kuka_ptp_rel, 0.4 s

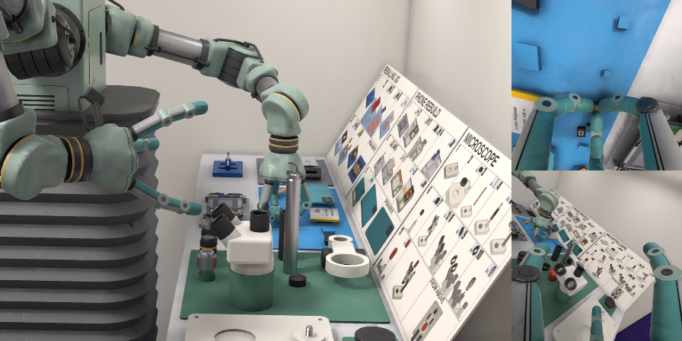R joints 12 121 -85 125 33 84 70, 284 -424 1028, 82 57 -7, 57 -82 3, 142, tips 0 -82 147, 71 41 147, -71 41 147. L joints 74 24 -94 98 -136 98 -89, 465 73 771, -1 0 -100, -72 -70 1, 10, tips 0 12 132, 11 -7 132, -12 -7 133. Torso joints 331. Base. Camera 348 -1605 1313, 4 97 -25, 100 -3 3

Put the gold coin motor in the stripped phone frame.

R: PTP_REL {A1 -0.03, A2 -0.01, A3 0.06, A4 0.00, A5 0.05, A6 -0.05, A7 0.03}
L: PTP_REL {A1 0.00, A2 -0.01, A3 0.00, A4 -0.06, A5 0.03, A6 -0.02, A7 -0.04}
L: GRIP(0.0)
L: SET_thumb({thumb_x 0.0, thumb_y -0.9, thumb_z -0.8})
L: SET_index({index_x -2.2, index_y 2.2, index_z -0.6})
L: SET_middle({middle_x 2.2, middle_y 2.2, middle_z -0.6})
